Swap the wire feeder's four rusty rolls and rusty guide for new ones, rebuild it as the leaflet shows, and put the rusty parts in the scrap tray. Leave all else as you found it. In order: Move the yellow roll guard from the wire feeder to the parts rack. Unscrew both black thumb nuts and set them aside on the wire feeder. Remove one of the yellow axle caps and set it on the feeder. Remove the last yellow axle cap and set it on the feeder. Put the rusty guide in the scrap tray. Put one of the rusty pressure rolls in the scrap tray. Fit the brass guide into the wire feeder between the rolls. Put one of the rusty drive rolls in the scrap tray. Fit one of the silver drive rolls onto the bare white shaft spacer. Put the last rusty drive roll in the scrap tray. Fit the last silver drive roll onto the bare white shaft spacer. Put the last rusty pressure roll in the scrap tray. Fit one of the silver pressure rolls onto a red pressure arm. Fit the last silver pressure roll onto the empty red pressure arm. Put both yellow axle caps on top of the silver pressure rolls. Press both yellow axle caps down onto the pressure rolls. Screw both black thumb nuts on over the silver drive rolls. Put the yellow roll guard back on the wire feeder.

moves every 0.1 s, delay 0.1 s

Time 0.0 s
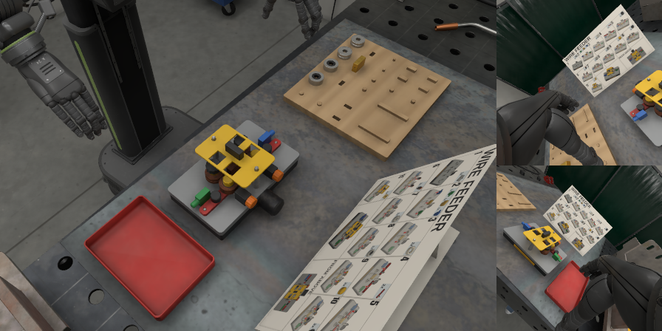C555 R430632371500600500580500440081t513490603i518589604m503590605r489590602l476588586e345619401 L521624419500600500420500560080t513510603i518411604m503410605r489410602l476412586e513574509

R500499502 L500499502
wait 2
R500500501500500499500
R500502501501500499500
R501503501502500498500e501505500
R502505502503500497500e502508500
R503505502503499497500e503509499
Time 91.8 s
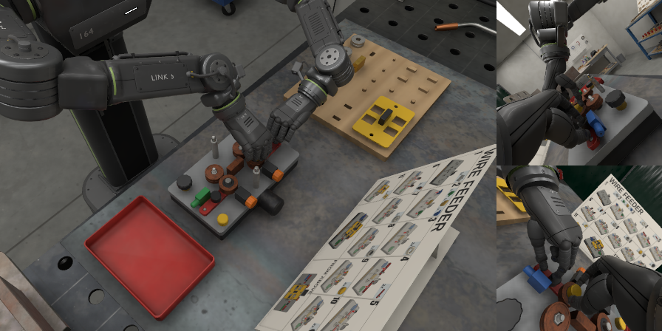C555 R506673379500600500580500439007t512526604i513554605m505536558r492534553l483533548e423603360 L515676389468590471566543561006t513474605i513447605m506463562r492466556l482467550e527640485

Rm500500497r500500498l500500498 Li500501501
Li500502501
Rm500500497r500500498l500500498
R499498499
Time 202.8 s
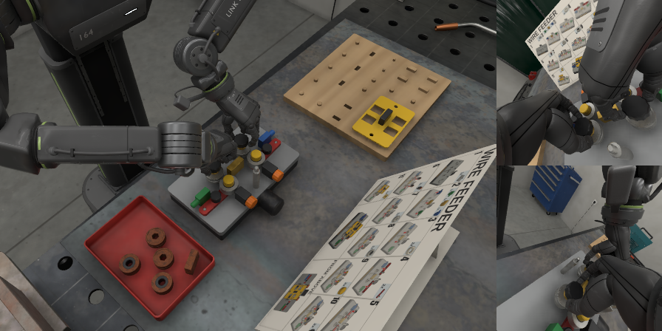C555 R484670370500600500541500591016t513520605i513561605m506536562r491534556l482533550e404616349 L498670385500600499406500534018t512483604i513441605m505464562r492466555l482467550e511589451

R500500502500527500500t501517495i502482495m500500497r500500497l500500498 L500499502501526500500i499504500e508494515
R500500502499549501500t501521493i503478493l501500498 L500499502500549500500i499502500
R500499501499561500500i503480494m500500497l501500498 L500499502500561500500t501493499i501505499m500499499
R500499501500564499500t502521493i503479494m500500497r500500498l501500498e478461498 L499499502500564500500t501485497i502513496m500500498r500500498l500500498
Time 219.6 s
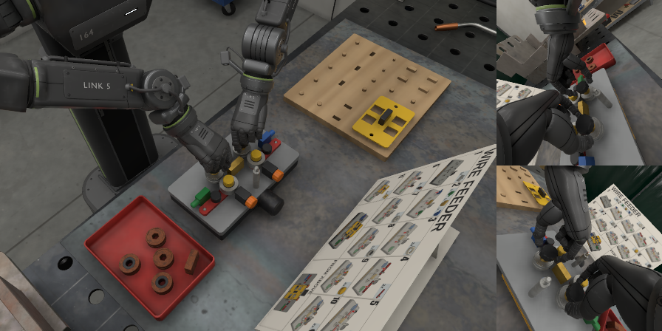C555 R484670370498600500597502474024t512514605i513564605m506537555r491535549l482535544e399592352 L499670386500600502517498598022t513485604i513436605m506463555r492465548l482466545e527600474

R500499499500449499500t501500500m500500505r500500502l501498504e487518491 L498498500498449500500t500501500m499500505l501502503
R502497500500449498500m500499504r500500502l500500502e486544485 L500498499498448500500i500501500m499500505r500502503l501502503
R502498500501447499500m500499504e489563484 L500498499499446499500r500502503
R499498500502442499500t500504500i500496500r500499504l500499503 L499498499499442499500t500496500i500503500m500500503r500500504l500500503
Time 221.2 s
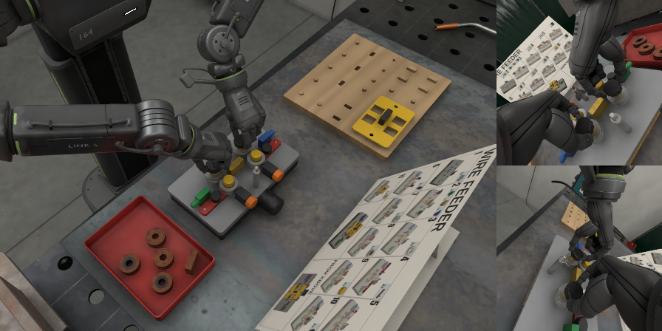C555 R484670370498600499596502530014t513521604i514558605m506537557r492533552l483533547e394605348 L499670386500600501461499592014t514480604i513443605m505463559r492466553l483467548e521590466

R499499503501557499500 L500500502500558501500m500500497r500500498l500500498
R499499502500555498500t504520494m500500498r500500498l500500498 L500499501499555501500t500483495m500500497r500500498l500500498e512521516
R500498502499553498500m500500498r500500498 L500499500498552501500e516542515
R500499502499553498500 L501499501498552501500t499484495i504521493m500500498r499500498l500500498e517562510
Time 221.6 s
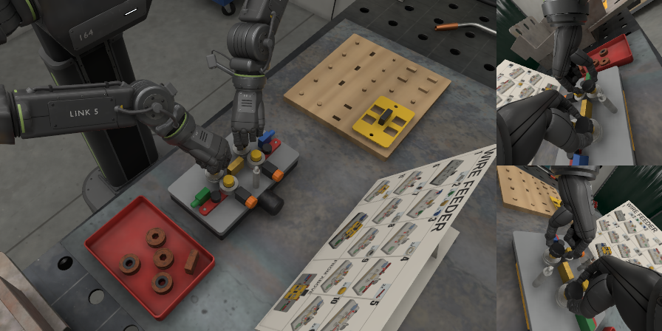C555 R484670370499600501595501469014t512521604i514558605m506537554r492533550l482533545e396604348 L498670385501600502523498597014t514480604i512443605m505463555r492466550l482467546e525596472

R501499502499559499500e540494514 L501499501499558501500
R501499502499563500500m500501499r500501499l500501499e552478524 L501499502499563502500m500499498r500500498l500499498
R501499502499556500500e552468530 L500499502499557503500i502519494r500499498
R501498502498540500500t504514496i501486496e541466529 L500499502499542503500t499488497i501514496r500499499
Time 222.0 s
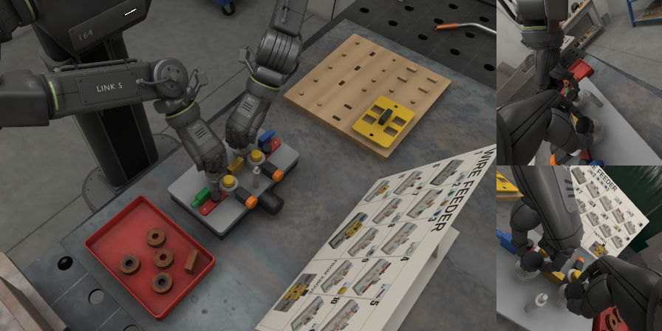C555 R484670370500600502556501417015t511521604i514558605m506538553r492534548l482534544e409599354 L498670385501600502577498564014t514480604i514442605m505462553r492466548l482466544e527613470

R501498502498515500500t501504499i500496499m500499500r500499500l500499500e521472520 L500499502499516502500t499497499i500504499m500501501r500500501l500501501
R500498501499491500500t501500500i500501500m500499501r500499501 L500499501499491501500t500501500i501500500l500501501
R500499501499464501500t501499500i501502500l500499501e479492492 L500499501500464500500t500502500i501500500
R500499501500446500500t501499500i501502500e464497484 L500500501500445499500t500503500i500499500
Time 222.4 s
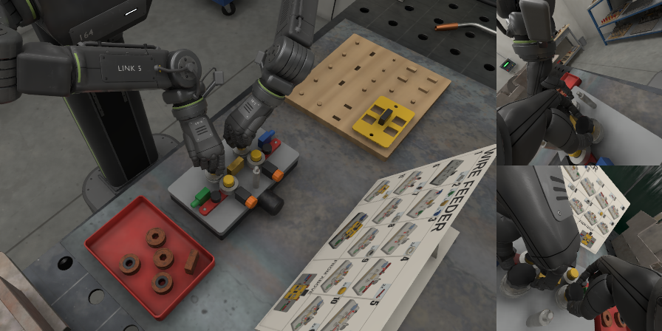C555 R485670370500600500555500416017t511518604i513560605m506537554r492533549l482533544e412592357 L499670386500600501578499562016t514481604i514440605m505463554r492466549l482467544e527614470

R499499500500438500500t501498500i501502500 L500499501500438500500t500503500i500499500
R498499500500438499500t500497500i500503500 L499499502499438501500t500503500i500499499e496457508
R497499500500441500500t500497500e472501490 L497498502498443501500
R498499500500446499500t500497500m500500501r500500501l500500501 L497498501498447501500
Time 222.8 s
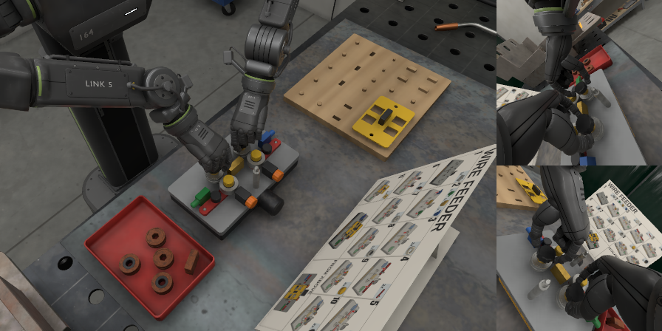C555 R484671370498600500595502469022t511515604i514563605m506537554r492533549l482533545e400591353 L499671386500600502522498598021t514484604i514437605m505463554r492466549l482467544e527601474

R500498500500449499500i499501500m500500504r500500502l501500501e488507494 L498498500498450500500
R501498500501450498500t501500500m500500505r500501504l500501503e487532487 L499498500498450500500t500501500m500500501r500500501l500500501
R502498500501448498500m500500505l500500503e487559482 L499498500499447500500i499500501m500500505r500500503l500500502
R500499500501445499500t501502500i499499500m500500505r500501504l500500504 L499499499499444500500t499499501i499499501m500500508r500500506l500500506
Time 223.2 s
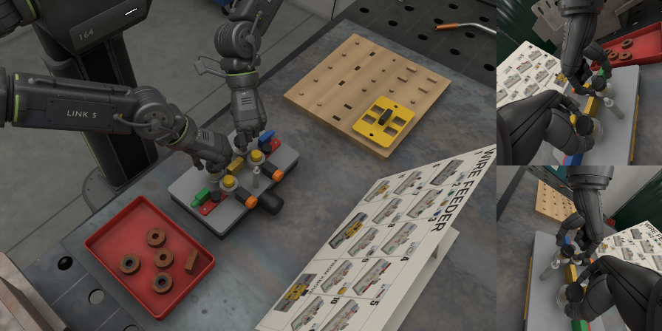C555 R485670370498600499597502526023t512514604i513564605m506536559r492534553l482533547e395598349 L499670386499600500466499594021t514485604i514437605m505463556r492466550l482467545e525599470

R498499499502439499500t501505500i500496500 L499499499500439499500t499496501i499503501e480493457
R498499500502434499500i500495500 L498500500500434499500i499505500e466478446
R499499502502439499500t500505500i500495500 L499499501500440499500t499495500i499505500r500500501e459468447
R499499503502452499500t500504500i500501500 L500498501500452498500t500499500i500506500e459468456
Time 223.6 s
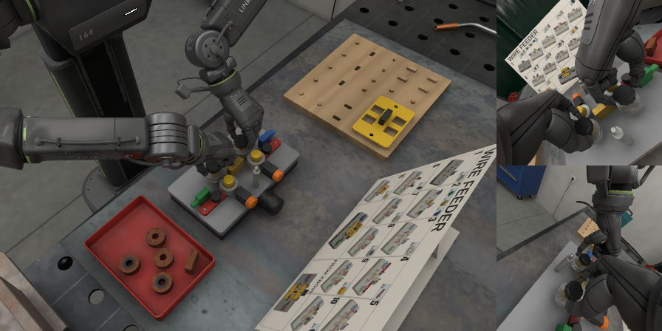C555 R484670370499600499558501581017t513519604i512561605m506536562r492534555l482533550e400614348 L498671385498600499414499551017t512482605i513441606m505463562r492466555l482467550e517594456

R499499502501477499500t500504500i500501500 L500498502501476498500i500506500
R499499502500501500500t500504499i501492499 L500498502501501499500t501496499i500503499e490486495
R500499502499529500500t501512497i502484497m500500498r500500498l501501498 L499499502501529500500t502486497i501510497m500500499r500500499l501500499e510495517
R500499502499551500500t501514496i502483496m500500497 L500499502500550500500t503479494i503517494m500500497r500500497l501500498
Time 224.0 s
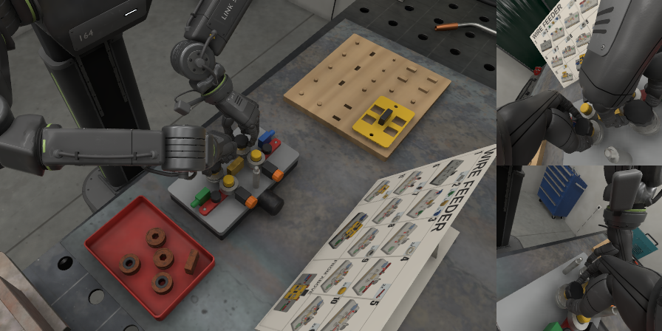C555 R484670370500600500549500587015t513521604i513560605m506536562r492534555l482533550e402616349 L499670385500600500409500542016t512482605i512443605m505463562r492466555l482467550e511588452

R500499501499562500500t502516495i502483495r500500497 L500499502500561500500t502476493i503521493
R500499501500564499500t502518495i502482495m500500497l500500498 L500498502500564500500m500500497l501500498
R499499501501562498500t502519494i503480494r500500498 L500499502500562500500i503521493m500500497r500500498l501500498e525513541
R499499502501558498500m500500497r500500498l500500498e496468504 L500499502500559500500r500500498e522518536
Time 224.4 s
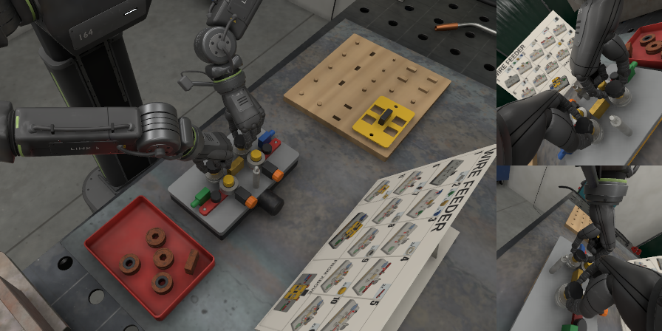C555 R484670370498600499593502536014t513521604i513559605m506537558r492534552l482533547e394605348 L498670386500600501456499590014t514480605i512443605m505463558r492466552l483467548e520589465

R499499503501556499500r500500498l500500498e503487503 L500499502499557501500t500479493m500500497r500500498l500500498
R500499503501554499500m500500497r499500498 L501499501499555501500e511513518
R500499502500553498500 L501499500498552501500t499480494i504522492m500500498r500500498l500500498e514530516
R500499502499552498500t504519494m500500498r500500498l500501498 L501498500498550501500m500500498r500500498e517553513
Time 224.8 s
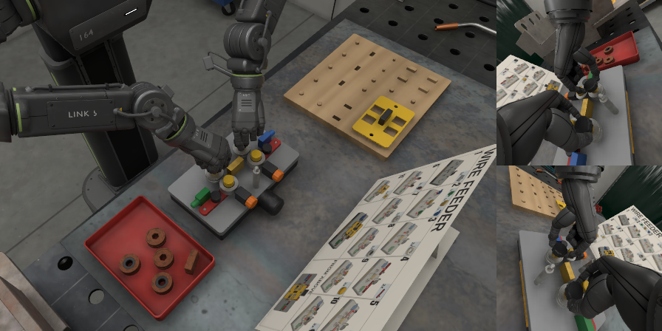C555 R484670370499600501597501476014t511521604i514559605m506537555r491534550l482534545e395602348 L498671386500600502516498599014t514479604i512442606m505463555r492466550l483467546e525594472

R501499502499555499500 L501499501499555501500
R501499502500562500500e547491519 L501499501499563501500t499479493m500499498r500499498l500499499
R501499502500560500500t506520494m500501499r500501499l500501499e551478526 L501499502499561502500
R500499502499550501500t506519494i501482494e548470530 L500498501499551503500t498480494i503521493
